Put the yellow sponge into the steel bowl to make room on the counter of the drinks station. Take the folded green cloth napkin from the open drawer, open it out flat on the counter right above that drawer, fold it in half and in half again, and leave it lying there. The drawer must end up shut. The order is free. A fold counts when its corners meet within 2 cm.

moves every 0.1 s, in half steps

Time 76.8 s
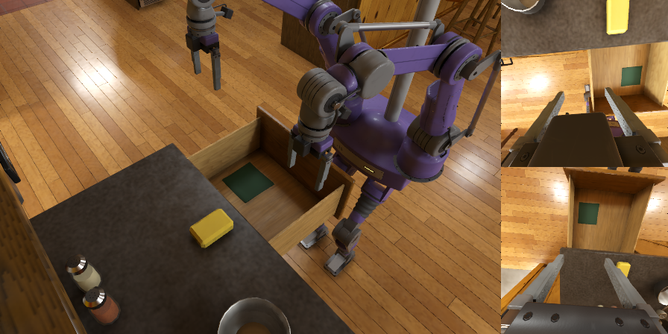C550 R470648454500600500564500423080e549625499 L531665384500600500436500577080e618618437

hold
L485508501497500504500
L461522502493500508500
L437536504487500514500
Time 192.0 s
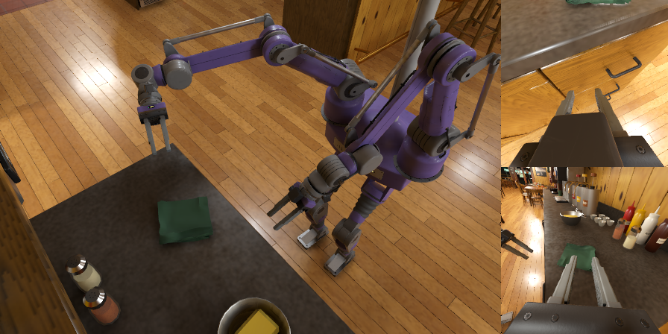C550 R436687423528534410405500470028e519651503 L517736396435572477466500594040e615619438

L500500500
hold
hold
hold
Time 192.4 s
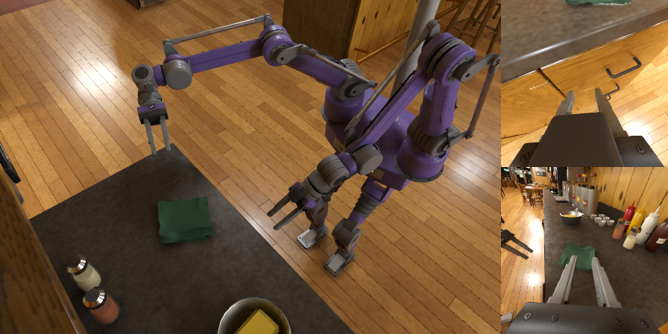C550 R436687423528534410405500470028e519651503 L517736396435572477466500594040e615619438

hold
hold
hold
hold
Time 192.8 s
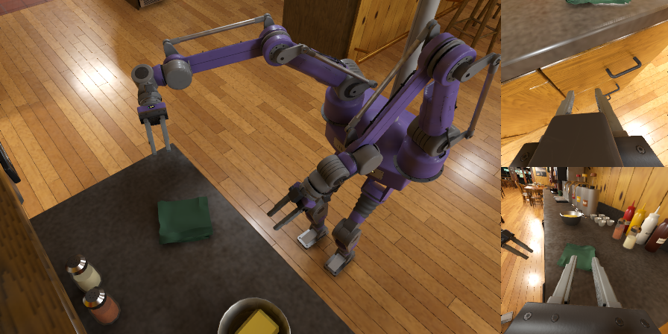C550 R436687423528534410405500470028e519651503 L517736396435572477466500594040e615619438

hold
hold
hold
hold
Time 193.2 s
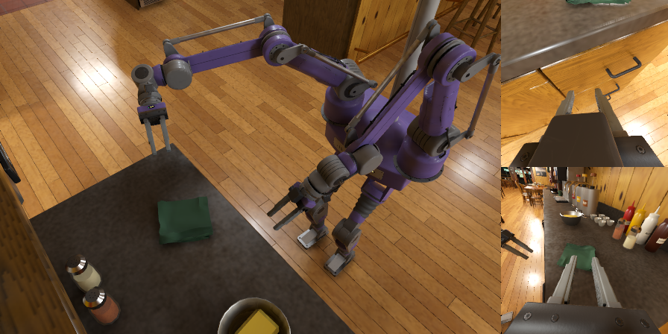C550 R436687423528534410405500470028e519651503 L517736396435572477466500594040e615619438

hold
hold
hold
hold
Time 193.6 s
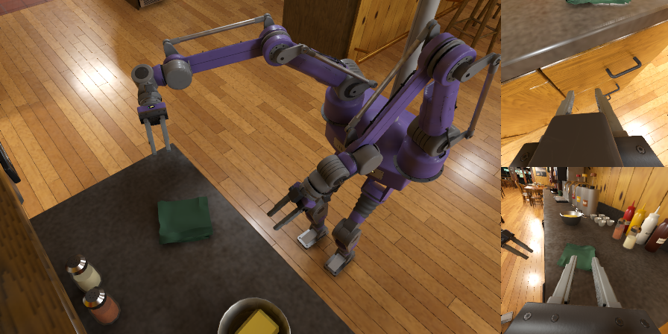C550 R436687423528534410405500470028e519651503 L517736396435572477466500594040e615619438

done
